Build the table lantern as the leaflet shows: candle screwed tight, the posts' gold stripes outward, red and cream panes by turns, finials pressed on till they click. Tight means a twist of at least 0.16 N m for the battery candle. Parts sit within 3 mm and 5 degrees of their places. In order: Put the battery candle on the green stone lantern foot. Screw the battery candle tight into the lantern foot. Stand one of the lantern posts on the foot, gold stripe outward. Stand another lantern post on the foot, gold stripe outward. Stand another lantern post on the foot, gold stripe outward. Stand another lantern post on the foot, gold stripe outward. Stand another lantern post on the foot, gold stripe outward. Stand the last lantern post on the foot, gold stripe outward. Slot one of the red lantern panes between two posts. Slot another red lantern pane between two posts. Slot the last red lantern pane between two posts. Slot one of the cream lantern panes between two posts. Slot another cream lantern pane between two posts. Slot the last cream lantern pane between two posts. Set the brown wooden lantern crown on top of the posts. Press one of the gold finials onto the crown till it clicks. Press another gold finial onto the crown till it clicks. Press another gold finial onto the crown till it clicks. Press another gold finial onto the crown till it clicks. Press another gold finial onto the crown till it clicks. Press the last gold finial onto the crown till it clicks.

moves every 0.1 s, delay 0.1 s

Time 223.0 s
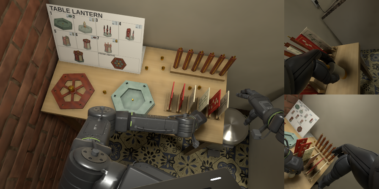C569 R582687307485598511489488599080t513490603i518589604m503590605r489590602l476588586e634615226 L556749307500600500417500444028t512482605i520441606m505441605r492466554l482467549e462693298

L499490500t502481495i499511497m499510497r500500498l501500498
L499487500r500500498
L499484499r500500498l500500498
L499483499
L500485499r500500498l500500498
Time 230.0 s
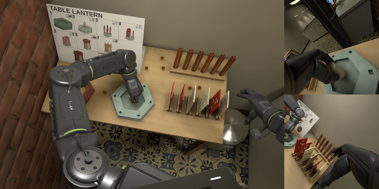C569 R582687307485598511489488599080t513490603i518589604m503590605r489590602l476588586e634615226 L487745341500600500466500594027t514481605i520441606m505442605r491464547l482465543e440660319

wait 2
L500500500t500490498i499506499m500504499
Lt501500500i500501500m500501500
Lt500501500i500499500m500499500
Lt500502500i500499500m500499500
Lt500502500i500498500m500498500
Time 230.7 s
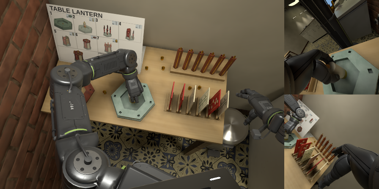C569 R582687307485598511489488599080t513490603i518589604m503590605r489590602l476588586e634615226 L487745341500600500467500594031t513483605i520439606m505440606r491464547l482465543e440660319

Lt500503500i500498500m500497500
Lt499507500i499491499m500491500r500502502l500500501
Lt499508500i499490499m500490500r500503503l500502504
Li500493500r500500504l500501503
Li500498500m501497500r500500503l501502503
Lr500500502l501501503
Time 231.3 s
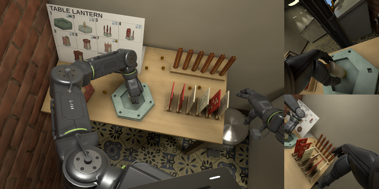C569 R582687307485598511489488599080t513490603i518589604m503590605r489590602l476588586e634615226 L487745341500600500467500594050t513492605i520429606m505429606r492466551l482466546e440660319

Lr500500502
L500499499501494501500r500500502
L500499498504484502500l500500501
L500499498508469504500r500500502l500500501e475490493
L500499497511453508500
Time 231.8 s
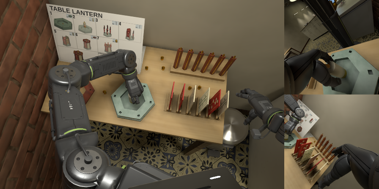C569 R582687307485598510489488599080t513490603i518589604m503590605r489590602l476588586e634615226 L487745341498600503455496589050t512492605i520430605m506429606r492466554l482468549e437659318

L501499497512439511500
L502499498512431514500r500500501
L502499499509427513500
L503498500505426508500e481485493
L503498500502427503500
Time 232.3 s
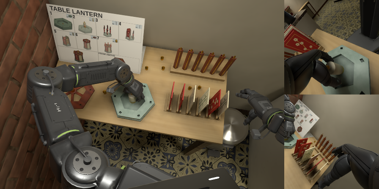C569 R582687307485598511489488599080t513490603i518589604m503590605r489590602l476588586e634615226 L486745341474596505406473523050t512492605i520430605m506429606r492466555l482467550e426653314

L502498500501427499500
L501498500501428498500
L500499500501428498500
L500499501501428499500
L499499501501427499500
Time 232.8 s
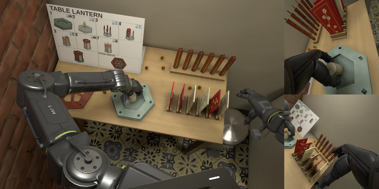C569 R582687307485598511489488599080t513490603i518589604m503590605r489590602l476588586e634615226 L486745340480596481428473437050t512492605i520430605m506429606r492466555l482467550e421654311

L499499502502426500500
L498499501502425500500e509519498
L498499501502425501500
L498499500502426501500
L497499499501432501500
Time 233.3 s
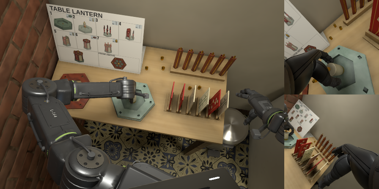C569 R582687307485598511489488599080t513490603i518589604m503590605r489590602l476588586e634615226 L486745341502596473503473404050t512492605i520430605m506429606r492466555l482467550e422659309

L498499498501443501500e517515504
L498499498500459501500t500495500i500505500m500505500
L498500498500476501500
L499500498500488501500m500506500
Lt500496500i500505500m500506500
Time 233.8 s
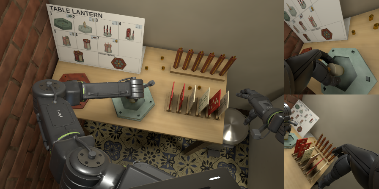C569 R582687307485598511489488599080t513490603i518589604m503590605r489590602l476588586e634615226 L486745341517596480560474424041t513488605i520434605m506434606r492466555l482467550e427665310

Lt500496500i500505500m500506500
Lt500496500i500505500m500506500
Lt500496500i500506500m500506500
Lt500496500i500506500m500501500
Li500502500m500503499
Lt501490498i500504499m500506498r500500499l500500499
Lt501484496i499507497m499509496r500500497l501500498
Lt501487497i499507498m499508497
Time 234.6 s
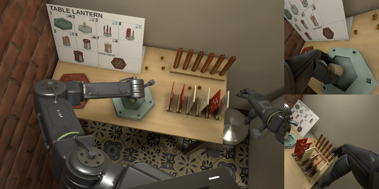C569 R582687307485598511489488599080t513490603i518589604m503590605r489590602l476588586e634615226 L486745341516597480561474425031t513483605i520440606m506440606r492466555l482467550e427665310

L500499499500506500500t501489497l501499498
L501499499500517500500m500508498r500500498l501500498
L501499500500533500500r500500498l500500498e492489501
L502499500500550500500t500489498r500500498l500500498
L502499500500563500500
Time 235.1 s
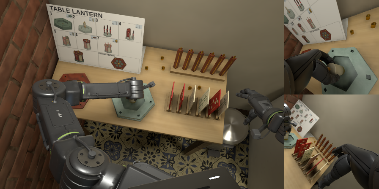C569 R582687307485598511489488599080t513490603i518589604m503590605r489590602l476588586e634615226 L486745341512597477545474414030t513483604i520440605m505440605r492466551l483467546e426663310

L502499499500570499500r500500498l500500498
L502499498500573499500t500487498r500500498l500499498e487479500
L502499497500574499500t500485497i499507499
L502499497500575499500t500483496i499508498m500509497r500499498
L501499497500575499500i499509498m500510497l500499499
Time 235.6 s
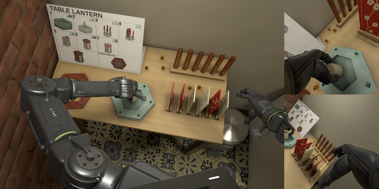C569 R582687307485598510489488599080t513490603i518589604m503590605r489590602l476588586e634615226 L487745341488596476458474413029t513482604i520440605m505440606r492466549l482466543e421655310

L501499497500575499500
L500499497500574499500r499499499
L500499497501574499500
L499499497500574499500
L499499497500575499500e520502513
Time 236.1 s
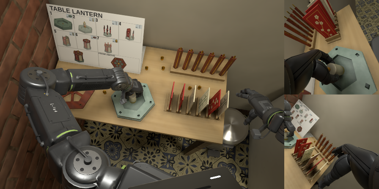C569 R582687307485598511489488599080t513490603i518589604m503590605r489590602l476588586e634615226 L487745341474596497404474487029t513482604i520440605m505440606r491465547l482465543e424651314

L498499497499575499500
L498499497499575500500
L498499497499575500500
L497499498499575500500e528505514
L497499498499575500500
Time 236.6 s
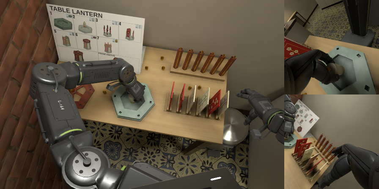C569 R582687307485598511489488599080t513490603i518589604m503590605r489590602l476588586e634615226 L487745340484597520437474573029t513482604i520440605m505440606r491465547l482465543e432653318

L497499499499575501500
L497499500500575501500e526499512
L497499500500575501500
L497499501501575501500t499484496i499510498r500499500e524489513
L497499501501569501500
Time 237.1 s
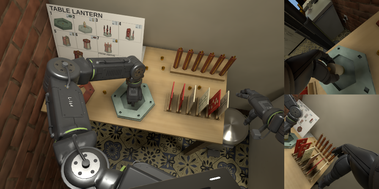C569 R582687307485598511489488599080t513490603i518589604m503590605r489590602l476588586e634615226 L486745340509597525527474593029t513482604i520440605m505440606r491464547l482465543e441653323

L498499501501559501500
L498499501500543501500
L499499501500526501500
hold
hold
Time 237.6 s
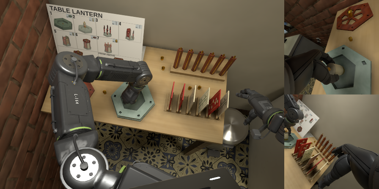C569 R582687307485598511489488599080t513490603i518589604m503590605r489590602l476588586e634615226 L486745340521597515578474558029t512482604i520440605m505440606r491464547l482465543e444650324

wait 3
Lt500492498i499505499m500506498
Lt500501500i500501500m500501500
Li500499500m500499500
Lt500501500i500498500m500498500
Lt500502500i500498500m500498500
Lt500503500i500498500m500497500
Lt500508500i500492500m500491500r500502502l500500502
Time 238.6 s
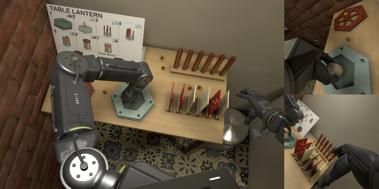C569 R582687307485598511489488599080t513490603i518589604m503590605r489590602l476588586e634615226 L486745341522597514579474556034t512484604i520437605m504437606r491464547l482465543e444650325

Li500492500m501490499r500501503l500501503
Lt501506500i500494500m501494499r500502506l501502505
Lm501499500r500500504l500501503
Lt501501500m500501500r500500502l500500503
Lm500501500r500500502l500500502
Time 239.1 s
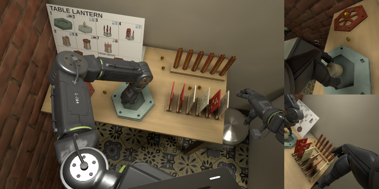C569 R582687307485598511489488599080t513490603i518589604m503590605r489590602l476588586e634615226 L486745341522597515579474556050t513492604i520429606m506429605r491465553l482467548e444650325

L500500499500494500500
L500500498500484500500e503501501
L500500498500468500500r500500501l501500501
L501499497500450500500r500500501
L501499498500436500500
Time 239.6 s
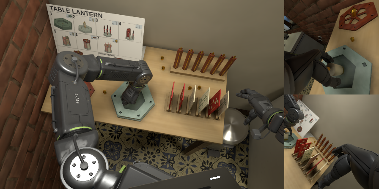C569 R582687307485598511489488599080t513490603i518589604m503590605r489590602l476588586e634615226 L486745341518597518567474570050t513492604i520429606m505429605r491466554l482467549e444650324

L502499498500429500500e487505494
L502499499500426500500
L502499499500426500500
L502499500500426500500e479500491
L502499500500426500500
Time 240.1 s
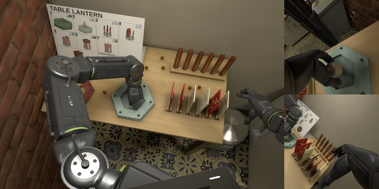C569 R582687307485598511489488599080t513490603i518589604m503590605r489590602l476588586e634615226 L486745341493596525474474593050t513492604i520429606m505429605r491466555l482467550e437652321

L502499501500425499500
L502499501500424499500e476494489
L501499501500424499500
L501498501500426499500
L501499501500427498500
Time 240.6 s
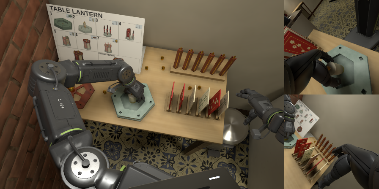C569 R582687307485598511489488599080t513490603i518589604m503590605r489590602l476588586e634615226 L486745341474596508408472529050t513492604i520429606m505429605r491466555l482467550e428650317

L501499500501428498500
L501499500501427498500
L501498500501426498500
L500498501501425498500e491513488
L499498502502426499500
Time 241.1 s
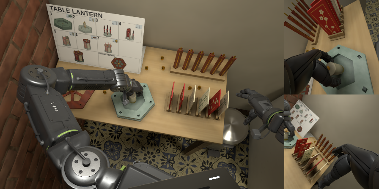C569 R582687307485598511489488599080t513490603i518589604m503590605r489590602l476588586e634615226 L486745340479596482425472441050t513492604i520429606m505429605r491466555l482467550e422651313

L499498502502426500500
L499499502502425500500
L498499501502424500500e512520500
L498499500502424500500
L497499499502429501500
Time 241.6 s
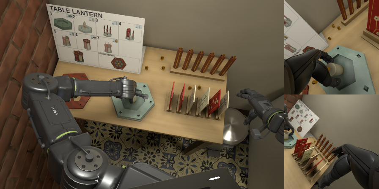C569 R582687307485598511489488599080t513490603i518589604m503590605r489590602l476588586e634615227 L486745341500596473499473404050t513492604i520429606m505429605r491466555l482467550e423656311

L498499499501440501500
L498499498501456502500t500494500i500505500m500505500
L499499498500474501500
L500499498500487501500m500505500
Lt500496500i500505500m500505500
